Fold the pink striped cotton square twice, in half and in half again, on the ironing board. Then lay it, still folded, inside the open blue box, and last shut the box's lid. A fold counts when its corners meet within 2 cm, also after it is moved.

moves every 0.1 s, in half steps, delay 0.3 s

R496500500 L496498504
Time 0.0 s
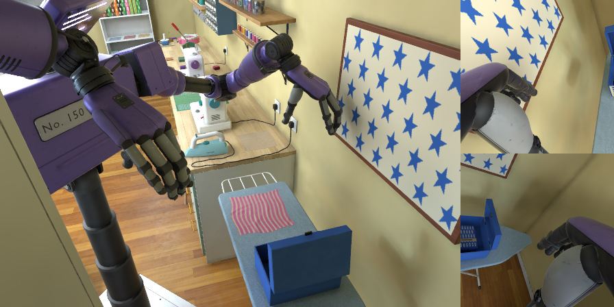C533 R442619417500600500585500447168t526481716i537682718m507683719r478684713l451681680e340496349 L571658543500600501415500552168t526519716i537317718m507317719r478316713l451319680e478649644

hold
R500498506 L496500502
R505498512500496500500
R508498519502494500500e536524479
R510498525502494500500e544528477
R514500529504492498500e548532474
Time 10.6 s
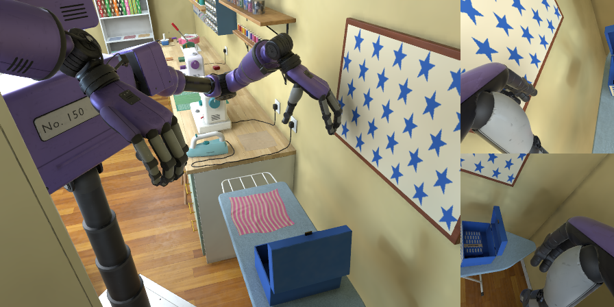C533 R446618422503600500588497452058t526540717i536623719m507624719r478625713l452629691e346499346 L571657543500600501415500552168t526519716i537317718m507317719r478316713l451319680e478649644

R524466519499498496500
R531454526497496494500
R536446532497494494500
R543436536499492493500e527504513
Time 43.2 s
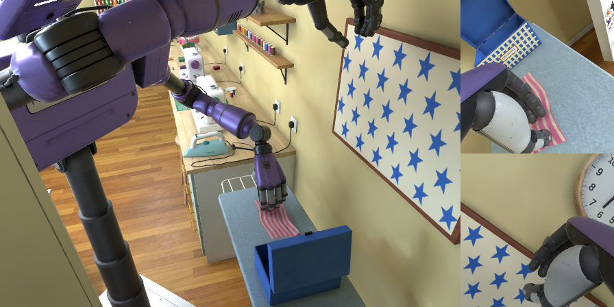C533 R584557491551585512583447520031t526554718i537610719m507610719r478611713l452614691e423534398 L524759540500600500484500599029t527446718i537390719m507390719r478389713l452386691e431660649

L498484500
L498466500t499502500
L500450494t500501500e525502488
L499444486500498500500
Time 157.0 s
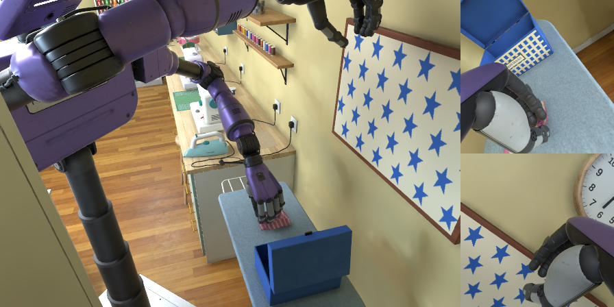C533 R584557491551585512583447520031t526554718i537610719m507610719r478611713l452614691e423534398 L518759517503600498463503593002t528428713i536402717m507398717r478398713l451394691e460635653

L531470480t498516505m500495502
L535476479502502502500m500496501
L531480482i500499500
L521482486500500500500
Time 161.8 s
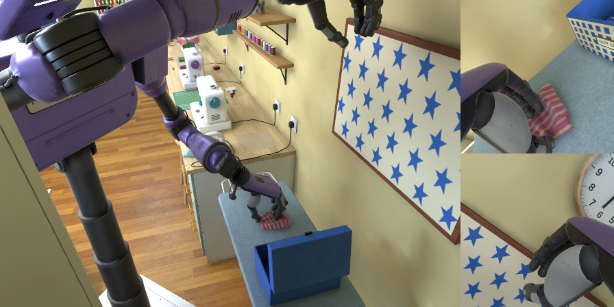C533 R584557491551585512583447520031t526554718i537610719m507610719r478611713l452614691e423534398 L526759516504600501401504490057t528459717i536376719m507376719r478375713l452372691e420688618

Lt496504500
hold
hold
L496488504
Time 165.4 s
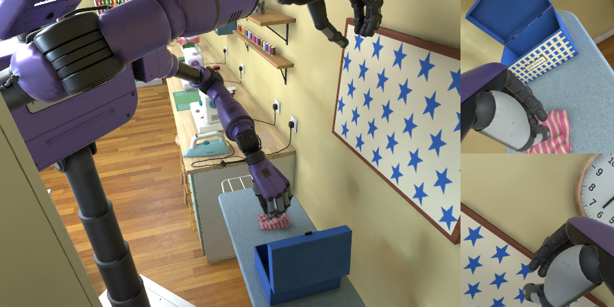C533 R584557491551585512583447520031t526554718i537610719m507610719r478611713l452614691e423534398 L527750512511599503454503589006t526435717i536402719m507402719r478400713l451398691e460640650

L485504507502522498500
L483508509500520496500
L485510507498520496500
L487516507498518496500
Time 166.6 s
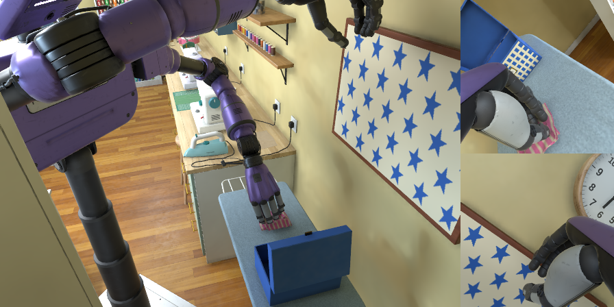C533 R584557491551585512583447520031t526554718i537610719m507610719r478611713l452614691e423534398 L521759514521598497489505599006t526434718i536402720m507402720r478400713l451398691e466631651

hold
L496502502500500500500
L498502502500508500500
L498502502500516500500i501500500
L500502502500520500500
L502502504500524500500i501499500
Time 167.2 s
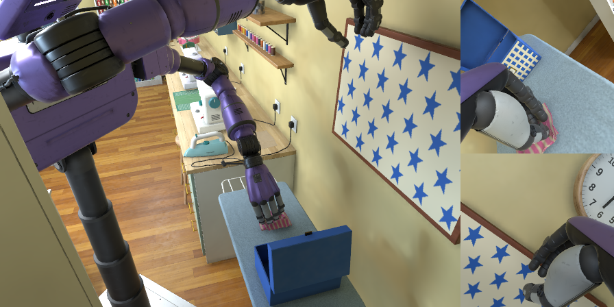C533 R584557491551585512583447520031t526554718i537610719m507610719r478611713l452614691e423534398 L521759514521598497491505599006t526434718i536402720m507402720r478400713l451398691e467630651

L504502504500526502500i500499500
L504502504500526502500
L504502502500526502500
L504502502500528500500
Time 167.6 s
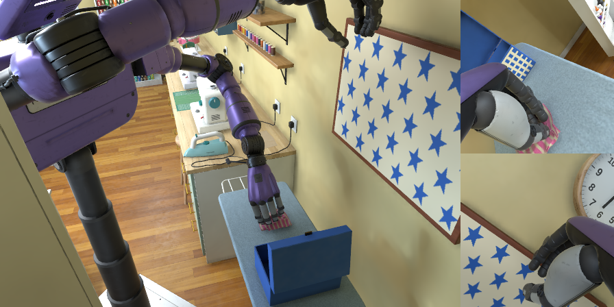C533 R584557491551585512583447520031t526554718i537610719m507610719r478611713l452614691e423534398 L522759514521598494508505600006t527434718i537402719m507402720r478400713l451398691e475624648

L504502500500526500500t500501500
L502502500502522502500
L500502500502514502500
Li499500500
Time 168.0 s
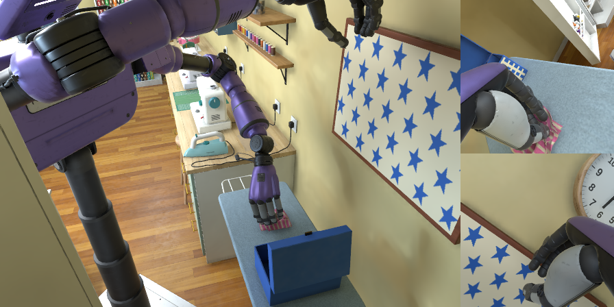C533 R584557491551585512583447520031t526554718i537610719m507610719r478611713l452614691e423534398 L523759513519598488532505595006t527434718i537402719m507402720r478400713l451398691e477626645

L498502502
Lt499500500
hold
L496492502500498500500
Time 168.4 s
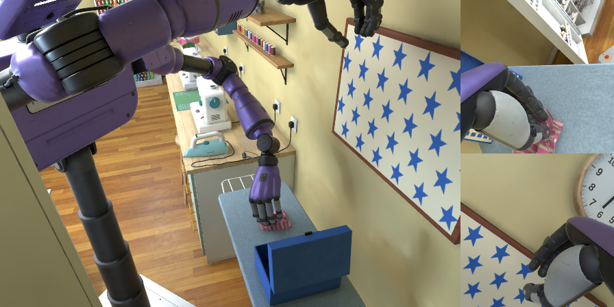C533 R584557490551585512583447520031t526554718i537610719m507610719r478611713l452614691e423534398 L524759513517598488538505592006t527434718i537402719m507402720r478400713l451398691e478627644

L496478502500494500500
L492476503500486500500i501500500
L488486501502476500500
L484498501502470502500
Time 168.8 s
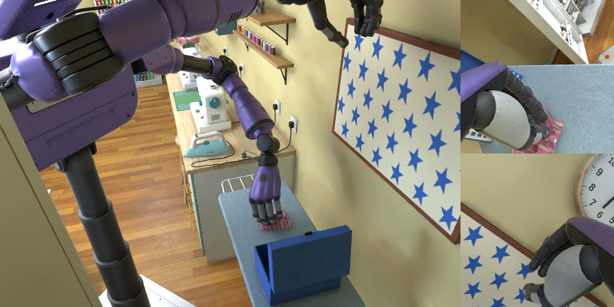C533 R584557491551585512583447520031t526554718i537610719m507610719r478611713l452614691e423534398 L523758513517598488536505593006t526434718i536402719m507402720r478400713l451398691e478625645

L486498501500470502500
L486498501500470502500e490522499
L484498499500470502500e480540498
L482500499500472500500e472550498
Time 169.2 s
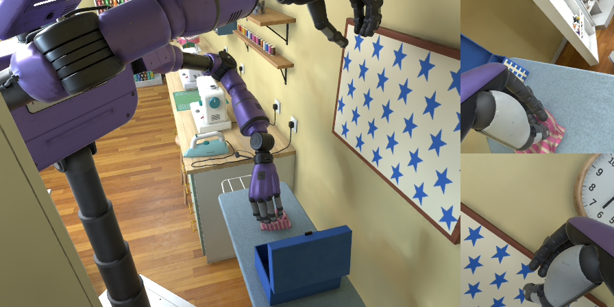C533 R583557491551585512583447520031t526554718i537610719m507610719r478611713l452614691e423534398 L522756514518598493517503598006t526434718i537402719m507402720r478400713l451398691e477621648

L484502499500474498500e473552494
L486504499502476498500
L488504501502482498500
L490504501500488498500
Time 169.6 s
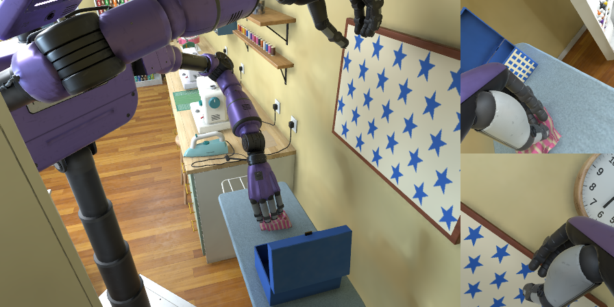C533 R584557491551585512583448520031t526554718i537610719m507610719r478611713l452614691e423534398 L519756514517599498494503600006t526434718i537402719m507402720r478400713l451398691e470627651

hold
hold
L498498500
hold
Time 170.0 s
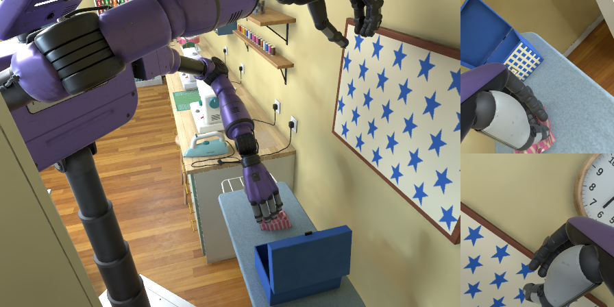C533 R584557491551585512583448520031t526554718i537610719m507610719r478611713l452614691e423534398 L518756513517599500481503598006t526434718i537402719m507402720r478400713l451398691e465631652

L498500502
L500504502
L504506504
L506504504
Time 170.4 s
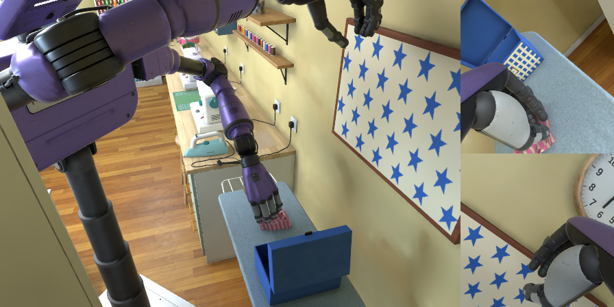C533 R584557491551585512583447520031t526554718i537610719m507610719r478611713l452614691e423534398 L518757513518598500482503598006t526434718i537402719m507402720r478400713l451398691e465631652

L508502505
L508500505
L504498504
L500498502
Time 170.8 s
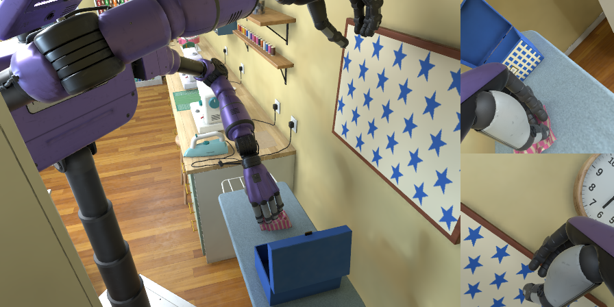C533 R584557491551585512583447520031t526554718i537610719m507610719r478611713l452614691e423534398 L520758513517598500482503598006t526434718i537402719m507402720r478400713l451398691e466632651

hold
hold
hold
hold
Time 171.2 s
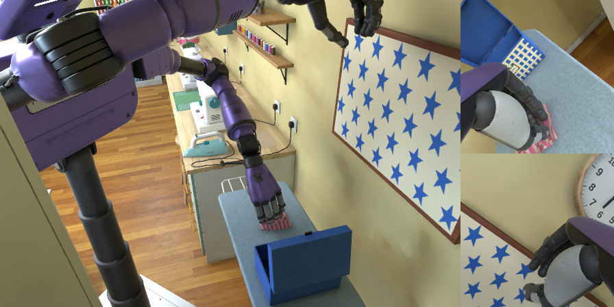C533 R584557491551585512583447520031t526554718i537610719m507610719r478611713l452614691e423534398 L521758514518598500482503598006t526434718i537402719m507402720r478400713l451398691e467631651

hold
L494498502
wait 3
L496502502
L496506502
L496506502
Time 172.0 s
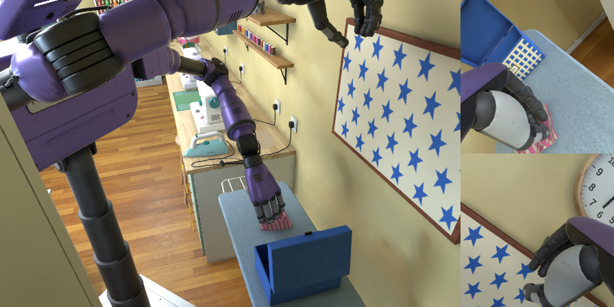C533 R584557491551585512583447520031t526554718i537610719m507610719r478611713l452614691e423534398 L521758514518598500482503598006t526434718i537402719m507402720r478400713l451398691e466631651

L498504502
Lt501500500
hold
hold
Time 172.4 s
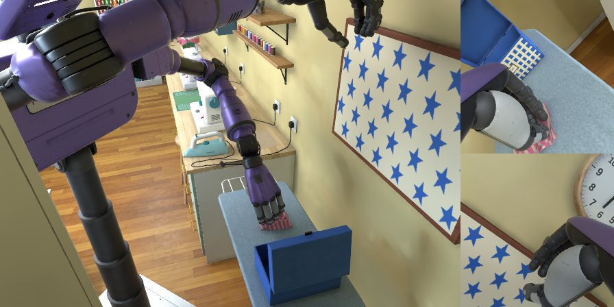C533 R583557491551585512583447520031t526554718i537610719m507610719r478611713l452614691e423534398 L521759514518598500482503598006t526434718i537402719m507402720r478400713l451398691e466632651

L496502506500496500500t501504500i500496500m500496500r500496500l500496500
L495502508500494500500t501513500i500489500m500489500r500490500l500489500
L493502509500492500500t501515500
L493502511500492500500t501514500
L493502511502492498500t501510501
L493502509502492498500
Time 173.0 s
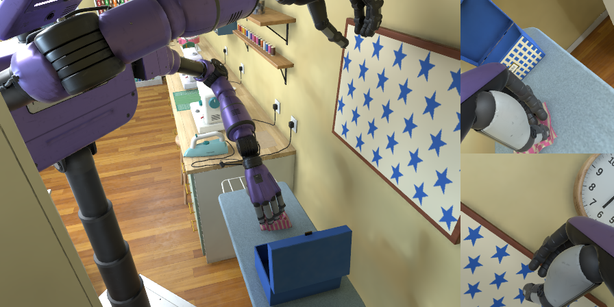C533 R584557491551585512583447520031t526554718i537610719m507610719r478611713l452614691e423534398 L520759515517599501478503598023t526443717i537393719m507393720r478392713l451388691e464633651

L493502509500492500500t500502500m500501499r500502500l500502500
L493502509500492500500t500492499i499503499m500503499r500506500l501506500
L494502506t501485497i499506498m500504498
Lt501478495i499510497m500505498
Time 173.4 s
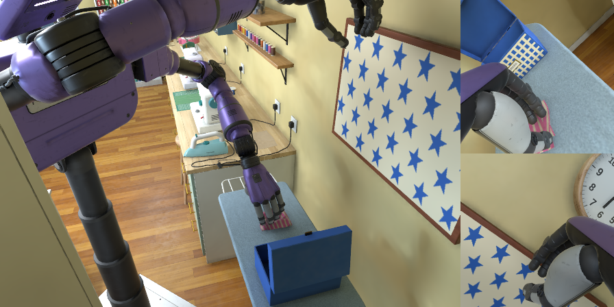C533 R584557491551585512583447520031t526554718i537610719m507610719r478611713l452614691e423534398 L520759516517598502473503596034t527451717i537391719m507391720r478391713l451387691e461635652

hold
Lt500498500i500501500m500501500r500501500l500501500
Lt499510503i501496502m500499501r500502500l499502500
Lt499513504i501494502m500498502
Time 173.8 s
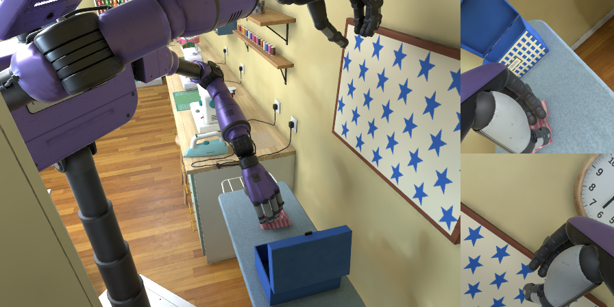C533 R584557491551585512583447520031t526554718i537610719m507610719r478611713l452614691e423534398 L519759517517598502470503595009t528433714i536399717m507396717r478396713l452393691e460636653

Li500497501m500499501r500502500l500502500
Lm500500501
Li500500501
hold
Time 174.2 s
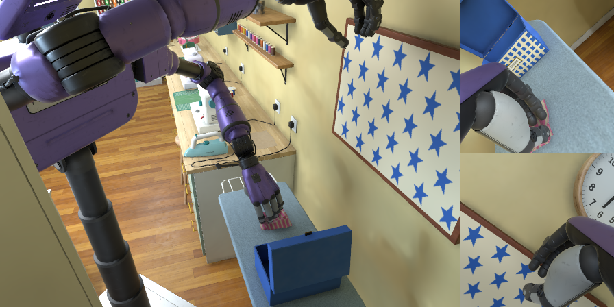C533 R584557491551585512583447520031t526554718i537610719m507610719r478611713l452614691e423534398 L520759517517598502471503596018t527440716i537396718m507395719r478398713l451395691e460636653

Lr500501500l500501500
Lt500494499i500503499m500503499
Lt501484496i500508498m500505498
L496500502t502475492i499513496m501507497r500501500l500501500
Lt502478492i499512496m501507497r500502500l500502500
Lt501491497i500505498m500504499
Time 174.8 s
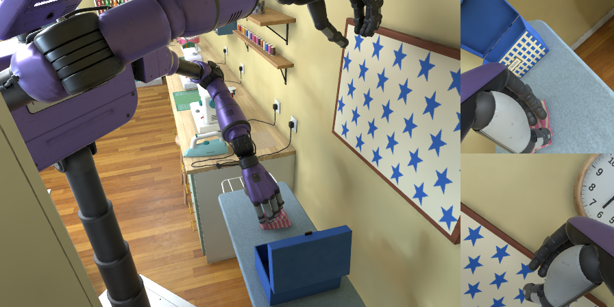C533 R584557491551585512583447520031t526554718i537610719m507610719r478611713l452614691e423534398 L520759517517598502471503596010t527436715i537400718m507399718r478400713l452397691e460636653

Lt500501501i500502500m500500501r500502500l500502500
Lt500503502i500501500
L496498502t500501501i500502500m500500501r500502500l500502500
L496496502i500503499r500502500
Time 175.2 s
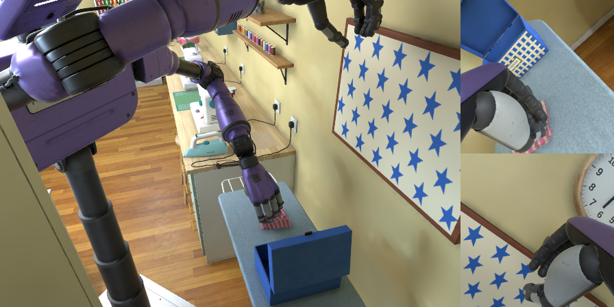C533 R584557491551585512583447520031t526554718i537610719m507610719r478611713l452614691e423534398 L519759517517598502471503596000t527425713i536404717m507404717r478402713l452399691e460636653

L496494502500498500500t501498500l500502500
L498488502498496500500m500501500r500502500
L500480502494494498500t501495499i500504499m500502500
L504482500486490499500t499509504i500496502m500498502r500496500l500496500
L508490499480484500500t499506502i500497501m500498501r500499500l500500501
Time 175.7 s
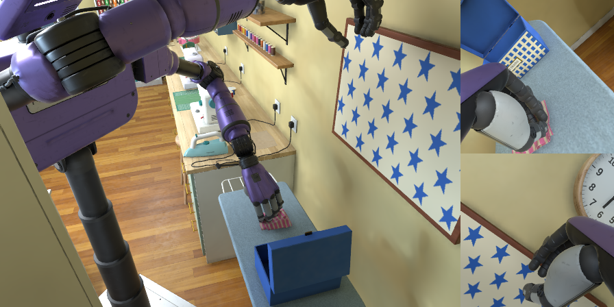C533 R584557491551585512583447520031t526554718i537610719m507610719r478611713l452614691e423534398 L519758516517598502470503595000t527426714i536405717m507404717r478405713l452401691e459635653

L508498499478482498500t501493499i500504499m500501500r500496500l500497500
L506498500480484498500t500503502i500500501m500499501
L502500500488488497500m500498501
L500500500t499507502
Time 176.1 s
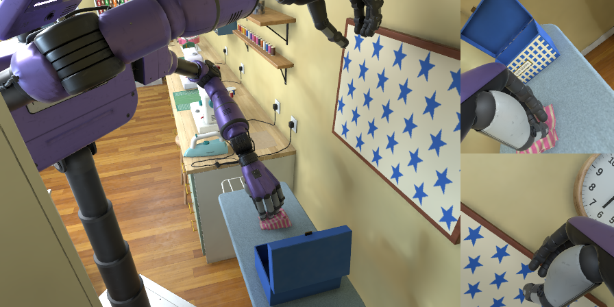C533 R584557491551585512583448520031t526554718i537610719m507610719r478611713l452614691e423534398 L521755515518598492461515591002t526431716i537402718m507403719r478403713l452400691e451637657

hold
hold
hold
hold
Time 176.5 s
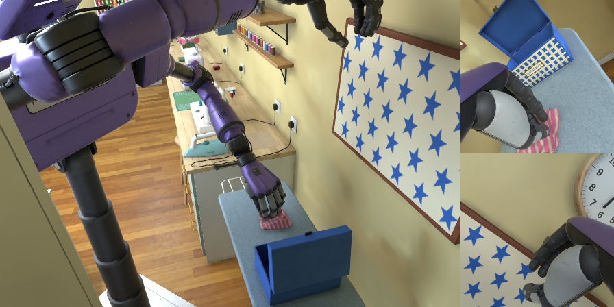C533 R583557491551585512583447520031t526554718i537610719m507610719r478611713l452614691e423534398 L523755514520597485456523587005t526434718i537402720m507402719r478401713l452398691e445642657

R492498501 L496502502496496500500
L496506504492494499500
R494498500 L494512504494496498500
L496514504
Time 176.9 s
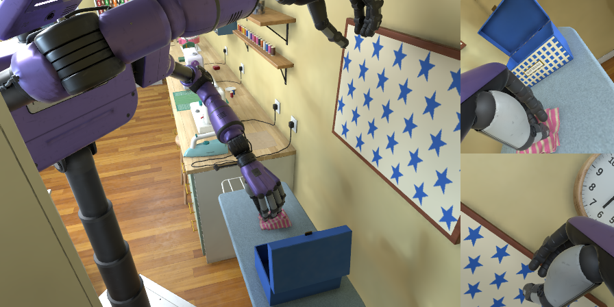C533 R584557491551585512583447520031t526554718i537610719m507610719r478611713l452614691e423534398 L523755514520597485455523587006t526434718i537402720m507402719r478401713l452398691e443643657

L498510500
L498506500
L498502498
L498500496
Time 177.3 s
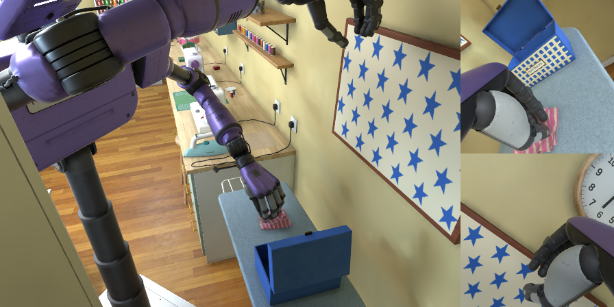C533 R583557491551585512583447520031t526554718i537610719m507610719r478611713l452614691e423534398 L523757515521596482453526584006t526434718i537402720m507402719r478401713l452398691e440646657

L500500494t500501500
L501500492
L499500490
L499498490
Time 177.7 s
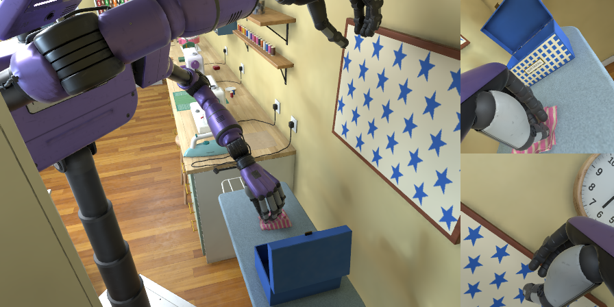C533 R583557490551585512583447520031t526554718i537610719m507610719r478611713l452614691e423534398 L523758514521596482453525585005t526434718i537402720m507402719r478401713l452398691e440647656

L499500492
L500500494
hold
hold
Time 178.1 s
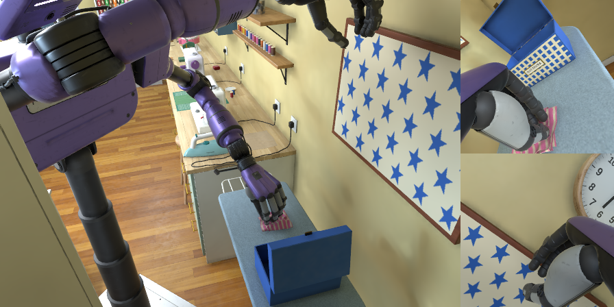C533 R583557490551585512583447520031t526554718i537610719m507610719r478611713l452614691e423534398 L524758511520596483453525585006t526434718i537402720m507402719r478401713l452398691e441648654

hold
L496500500
Lt501500501
hold
L496498500
